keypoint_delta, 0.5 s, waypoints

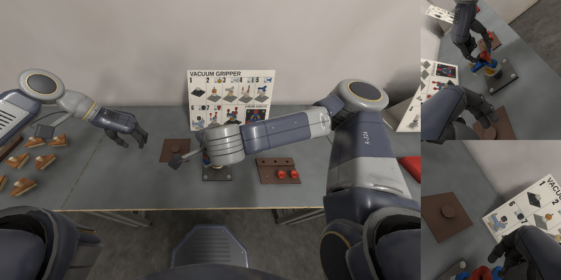R -12 416 271, 10 99 8, -39 -4 92, 27, tips 15 18 124, 16 76 126, 6 43 72, -10 40 62, -22 40 56. L -262 385 282, 0 100 0, -100 0 -9, 35, tips 16 -22 125, 24 -72 126, 7 -72 125, -10 -40 66, -21 -39 60. Base. Head 0 52. Camera 586, 0 79 61, 100 0 0

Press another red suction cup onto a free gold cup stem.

R595493507495500489493501498t500500500i500500500m500501502r500500503l500500502 L501500500495499499504500500t500500500i500501500m500500500r500500499l500500500 B500500500
